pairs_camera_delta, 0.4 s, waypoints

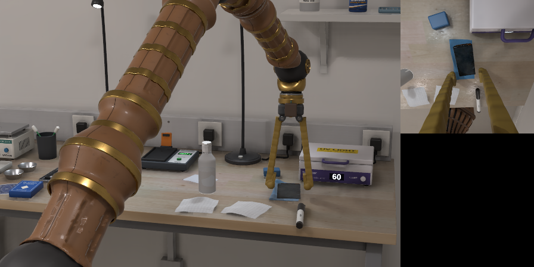R 246 135 1845, -1 99 11, 99 2 -14, 78. Camera 654, -1 -97 -26

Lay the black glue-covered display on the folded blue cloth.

position x=-5 y=-80 z=-44 rotation rx=+6.9 ry=+0.1 rz=-0.9 grip=+22
